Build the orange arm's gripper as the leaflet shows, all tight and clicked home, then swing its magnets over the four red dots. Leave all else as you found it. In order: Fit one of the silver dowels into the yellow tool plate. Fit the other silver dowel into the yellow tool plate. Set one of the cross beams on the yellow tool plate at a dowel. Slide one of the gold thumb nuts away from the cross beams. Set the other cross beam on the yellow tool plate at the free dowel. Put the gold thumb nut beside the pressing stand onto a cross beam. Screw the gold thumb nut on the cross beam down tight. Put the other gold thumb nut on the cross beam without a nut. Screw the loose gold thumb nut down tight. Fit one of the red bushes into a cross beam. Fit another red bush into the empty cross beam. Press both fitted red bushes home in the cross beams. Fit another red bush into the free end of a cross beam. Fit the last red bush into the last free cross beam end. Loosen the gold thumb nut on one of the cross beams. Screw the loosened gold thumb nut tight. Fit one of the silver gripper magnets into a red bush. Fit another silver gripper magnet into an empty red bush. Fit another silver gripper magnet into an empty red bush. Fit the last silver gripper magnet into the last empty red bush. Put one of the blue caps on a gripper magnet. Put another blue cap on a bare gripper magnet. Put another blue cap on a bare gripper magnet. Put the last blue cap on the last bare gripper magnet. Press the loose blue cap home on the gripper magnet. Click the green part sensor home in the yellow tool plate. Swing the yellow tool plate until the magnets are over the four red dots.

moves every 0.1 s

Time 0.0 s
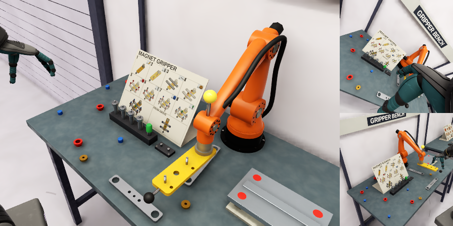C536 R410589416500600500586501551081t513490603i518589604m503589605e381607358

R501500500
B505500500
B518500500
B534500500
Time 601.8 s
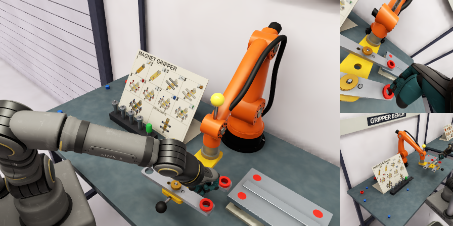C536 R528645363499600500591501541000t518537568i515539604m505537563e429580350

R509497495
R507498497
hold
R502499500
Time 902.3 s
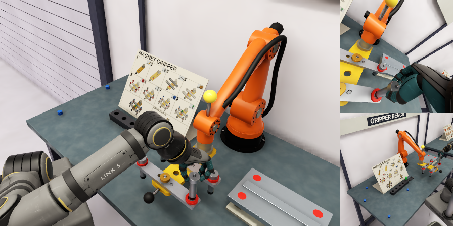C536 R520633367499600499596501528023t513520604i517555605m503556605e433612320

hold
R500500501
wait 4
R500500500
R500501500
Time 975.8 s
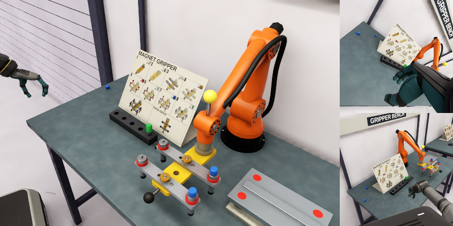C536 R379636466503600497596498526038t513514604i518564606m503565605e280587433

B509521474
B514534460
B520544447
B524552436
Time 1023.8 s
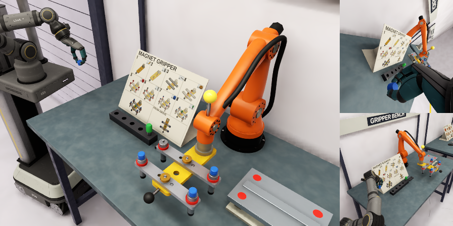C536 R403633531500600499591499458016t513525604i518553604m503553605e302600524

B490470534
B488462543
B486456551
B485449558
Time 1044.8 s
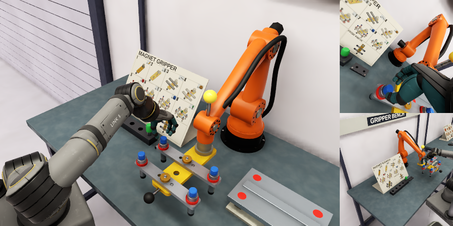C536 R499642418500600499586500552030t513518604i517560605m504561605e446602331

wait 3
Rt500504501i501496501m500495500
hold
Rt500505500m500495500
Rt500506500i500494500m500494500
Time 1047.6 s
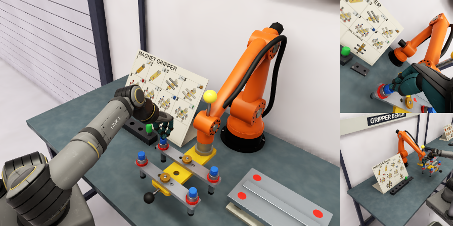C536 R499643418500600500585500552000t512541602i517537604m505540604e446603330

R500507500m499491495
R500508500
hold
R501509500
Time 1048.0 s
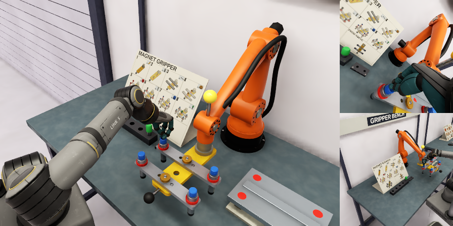C536 R499643418501600500586499552000t512542602i517537603m505540604e446603330

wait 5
R500508500
R500507500
R500505500
R500502499
R500500499
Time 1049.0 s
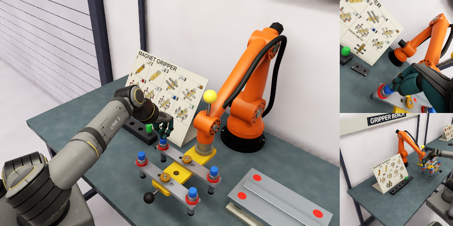C536 R499643418500600500586500552000t512542602i517537604m505541604e446603330

R500497499
R501496499
R501495499
R501496500
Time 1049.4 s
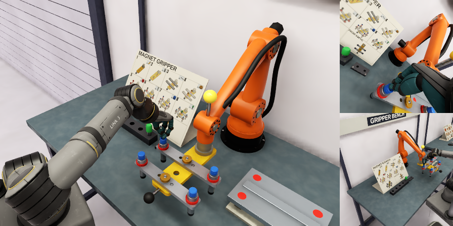C536 R499643418500600500586500552000t512542602i517537604m505541604e446603330

R500497500
R500498501
hold
hold
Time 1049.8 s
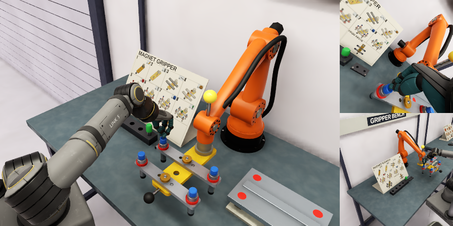C536 R499641418500600500586500552000t512542602i517537604m505541604e445602331

hold
Rt505524485
Rt504513493i499493496m499497498
Rt502491501i500511501m500511501
Rt501476503i501520502m499519502
Rt501474504i502523502
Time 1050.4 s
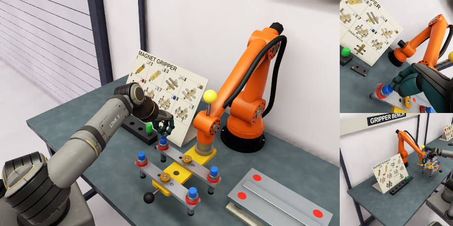C536 R499641418500600500586500552000t510540601i518542603m504548604e446602331

Rt502476504i501520502m499511501
Ri499510500m499507499
hold
Rm500503500
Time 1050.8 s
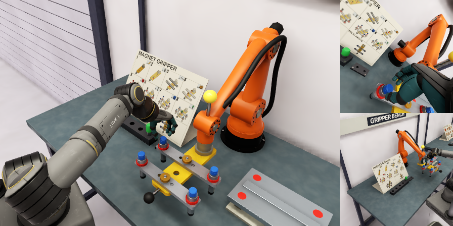C536 R499641418500600500586500552032t512517605i518562605m503561605e446602331

hold
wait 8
R502501501
R502502502
R502505502
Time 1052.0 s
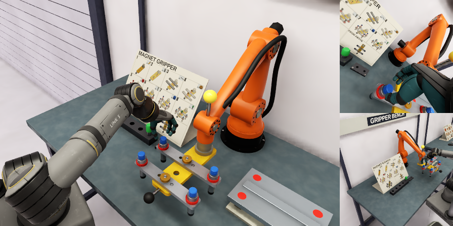C536 R499642418500600500586500552033t512516605i517562605m503562605e446602331

R501507502e504503501
R501509502
R501509501
R501509501
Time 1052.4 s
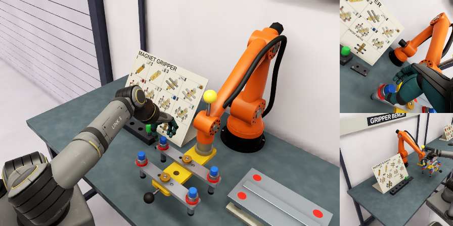C536 R499644419500600500586500552033t512516605i517562605m503562605e447603331

R501507500
R500505500
R500503500
R500502500
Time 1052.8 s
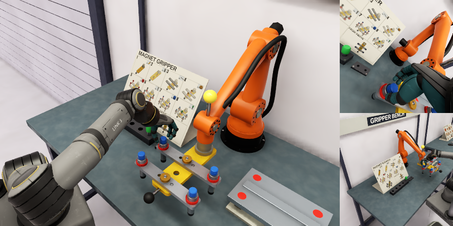C536 R499646419500600500586500552033t512516605i517562605m503562605e447603331

hold
hold
hold
Rt500507500i500495500m500495500
hold
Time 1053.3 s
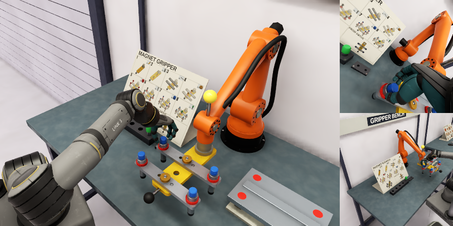C536 R499647419500600500586500552029t512519605i517560605m503560605e447603331

Rm500495500
Rt500506500i500495500m500495500
Ri500495500m500495500
Rt500500499i500495500m500495500
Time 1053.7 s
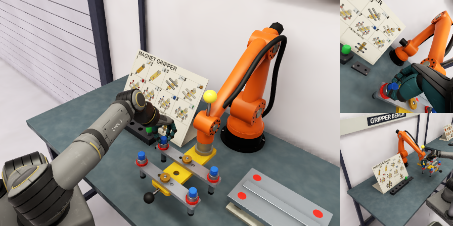C536 R499647419500600500586500552018t513524605i517555605m503555606e447603331

R501500500i500495500m500494500
Ri500495500m500500499
Rt501507499i500499499m500499499
Rt501512498i500498499m500499499
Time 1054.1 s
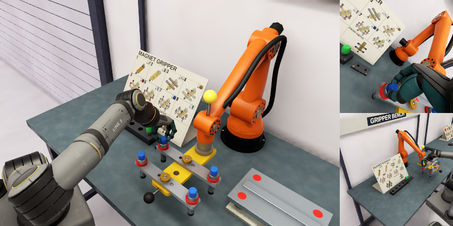C536 R499647419500600500586500552016t513524604i517552605m503553605e447603331

Rt501512498
Rt500508498m500497499
Rt500506499i500496499
hold
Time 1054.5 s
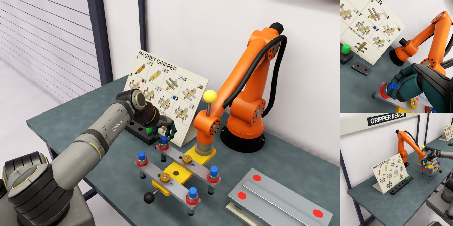C536 R499647418500600500586500552015t513526605i518553605m503554605e447603331

hold
hold
R500499500
R501498500
hold
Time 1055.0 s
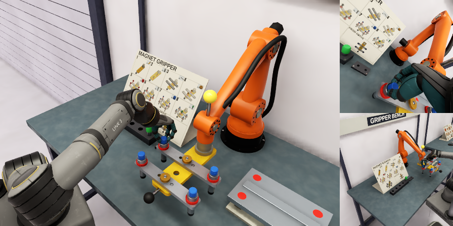C536 R499647418500600500586500552015t513526605i518553605m503554605e447603331

R501497500
hold
R501497500
hold
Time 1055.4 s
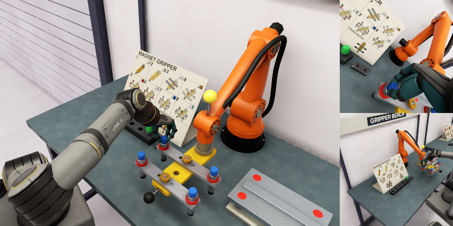C536 R499646418500600500586500552015t513526605i518553605m503554605e447603331

hold
Rt500507498
Rt500508497i500495498m501496498
Rt500509497m501495498
hold
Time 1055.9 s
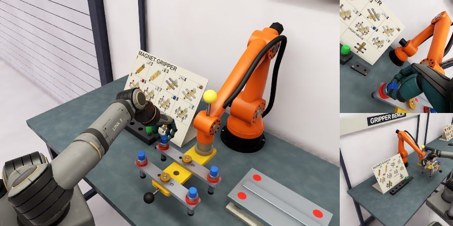C536 R500646418500600500586500552014t513526604i518552605m503553605e447603331

hold
hold
R500501500
hold
R501502500t500508498i499497499m500496498
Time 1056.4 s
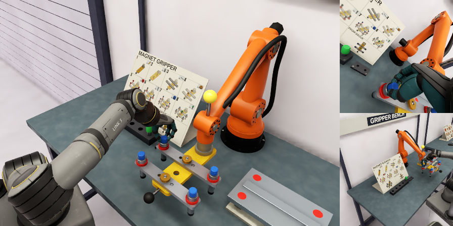C536 R500646418500600500586500552014t513526604i518552605m504553605e447603331

Rt500509498i499496499
hold
hold
Rt500508498i500496499m500496499
Rt499506498i500497499
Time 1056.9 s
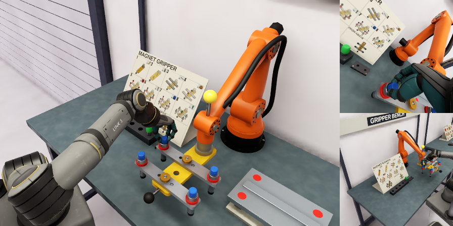C536 R500647418500600500586500552014t513526605i518552605m503553605e447603331

hold
Rt500503499i500499499m500498499
Rt501500500i499500500m500500499
Rt501500500i500501500m500501500
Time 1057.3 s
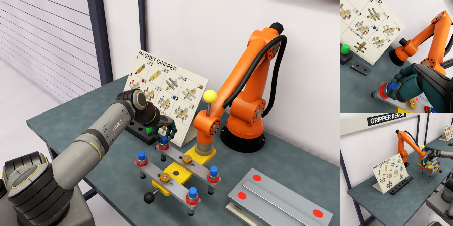C536 R500647418500600500586500552016t513524605i517553605m503554605e447603331

Rt500499500i500502500m500502500
Rt500498500i500502500m500503500
Rt500497500i500503500m500503500
Rt500491500i500509500m500508500
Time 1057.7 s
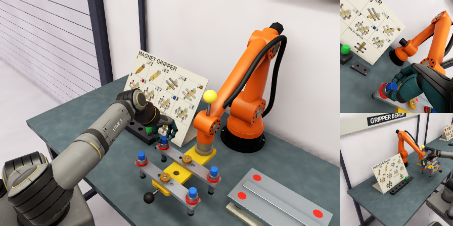C536 R500646418500600500586500552022t513522605i517556605m503557605e447603331

hold
hold
Rt500498500
hold
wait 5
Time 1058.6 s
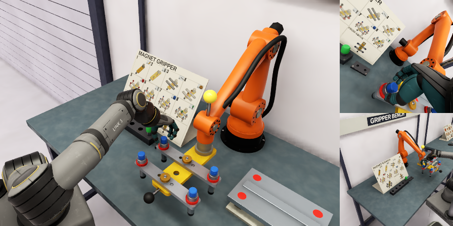C536 R500646418500600500586500552036t513515605i518564605m503563605e447603331

R501494500
R501487500
R502479498e500499501
R503476494500501501500
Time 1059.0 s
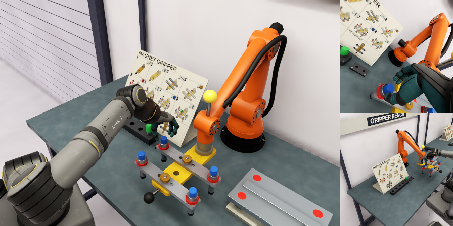C536 R500642418500600500586500552036t513515605i518564605m503563605e446602331

R509479485500503500500
R515486475500505500500
R521491466499506500500e492507489
R524494462500507500500
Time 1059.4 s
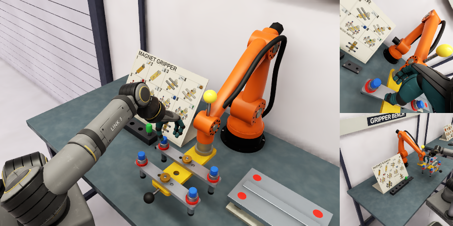C536 R505637410500600499588500547036t513515605i518564605m503563605e444603329

R527496461500507500500
R529497463500507500500e496507492
R534499466499507500500
R538499471499507500500
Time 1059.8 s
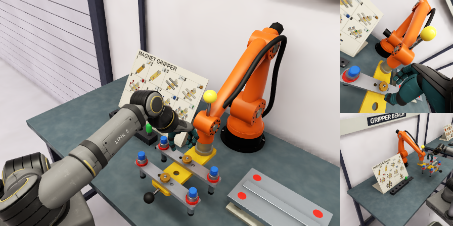C536 R513636399500600500591501541036t513515605i518564605m503563605e443606326

R541500474499506500500e512505504
R542500476500506499500
R542502477500506499500
R541503478500506499500
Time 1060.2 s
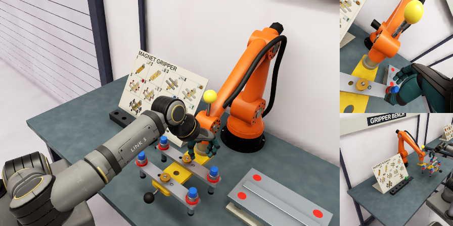C536 R527636391499600500594501534036t513515605i518564605m503563605e447607328

R534506483500505500500
R525510488500504500500
R514513494
R506512498
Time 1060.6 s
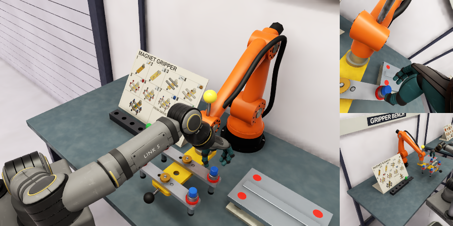C536 R537639386499600500596501530036t513515605i518564605m503563605e451609330

R501508500
hold
hold
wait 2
Rt500506500i500496500m500495500
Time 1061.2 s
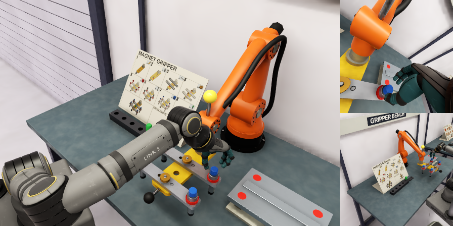C536 R537641386499600500596501529036t513515605i518564605m503563605e451609330

hold
Rt500506500m500495500
Rt500505500i500496501m500495500
Rt500505500m500495500
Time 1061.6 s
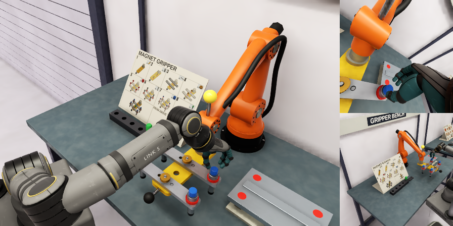C536 R537641386500600500596501529026t513521605i518560605m503558605e451609330

Rt499505500i500496500m500495500
Rt499505500i500493500m500495500
Rt500505500i500493500m500495500
Rt500505500i500494500m500495500
